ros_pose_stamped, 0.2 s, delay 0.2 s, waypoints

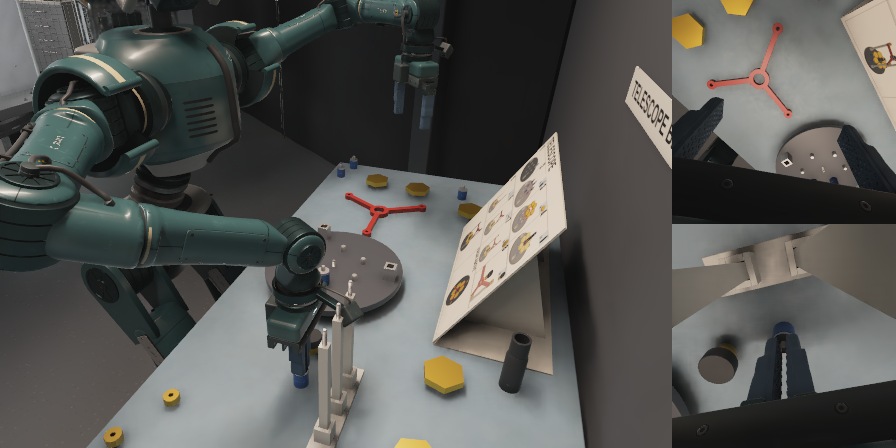R 405 -282 842, 1 -2 -100, 1 -100 2, 7. L 439 280 1068, 0 0 -100, 65 -76 0, 110. Base. Camera 622 -753 1382, -28 82 -50, 94 33 1
right_pose: {position: {x: 0.4047, y: -0.2816, z: 0.8421}, orientation: {x: 1.000, y: 0.005, z: 0.003, w: 0.009}}
right_gripper: {position: 0.0066}
left_pose: {position: {x: 0.4393, y: 0.2805, z: 1.0684}, orientation: {x: 0.939, y: 0.344, z: -0.002, w: 0.002}}
left_gripper: {position: 0.1100}
base: {forward: 0.0000, left: 0.0000, turn_left: 0.000}

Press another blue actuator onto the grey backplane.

right_pose: {position: {x: 0.3890, y: -0.2597, z: 0.8865}, orientation: {x: 1.000, y: 0.003, z: 0.007, w: 0.007}}
right_gripper: {position: 0.0000}
left_pose: {position: {x: 0.4395, y: 0.2804, z: 1.0688}, orientation: {x: 0.939, y: 0.344, z: -0.002, w: 0.002}}
base: {forward: 0.0002, left: -0.0005, turn_left: 0.000}
